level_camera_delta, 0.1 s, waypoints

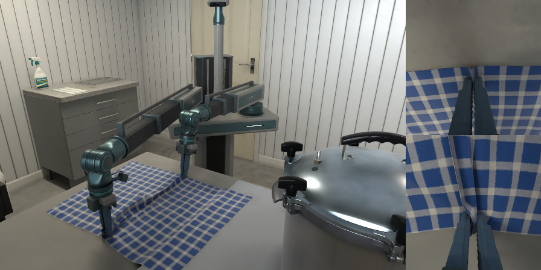R -297 583 719, 0 100 0, 77 0 -64, 8. L -84 578 1066, -11 98 -18, 85 0 -53, 2. Camera 597, 0 35 94, 100 1 0

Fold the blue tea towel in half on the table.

R501480500501499500498 L500479499500500499499
